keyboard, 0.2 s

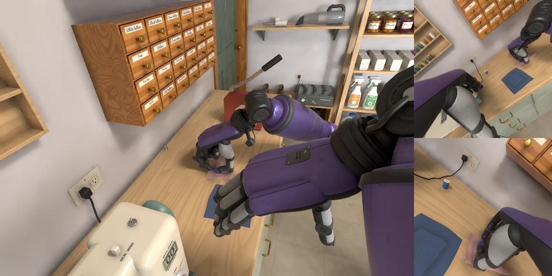R -21 647 722, -3 100 1, -95 -3 32, 12, tips 29 54 196, 30 107 198, 11 78 112, -18 73 101, -38 72 91. L 110 435 308, 0 100 0, 93 0 -37, 168, tips 26 19 216, 37 -182 218, 7 -183 219, -22 -184 213, -49 -181 180. Camera 1538, -5 56 83, 100 8 0

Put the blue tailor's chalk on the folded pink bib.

R> f2 x4 thumb 1 -2 1 index 0 2 1
